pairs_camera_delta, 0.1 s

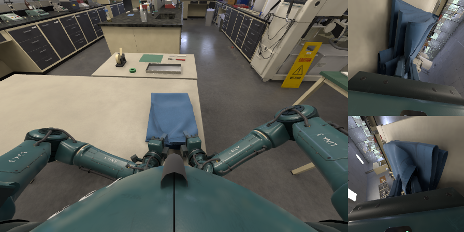R 53 92 541, -21 -41 89, 2 91 42, 21. L -42 100 538, 24 -42 87, -3 -90 -43, 9. Base. Head 0 48. Camera 533, 0 -67 -74

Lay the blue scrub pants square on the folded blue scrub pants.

R: position x=+6 y=+0 z=+0 rotation rx=+0.1 ry=+0.0 rz=+0.0 grip=+1 | L: position x=+0 y=+0 z=+0 rotation rx=+0.1 ry=+0.0 rz=+0.0 grip=-3 | base forward=+0 left=+0 turn_left=+0.0
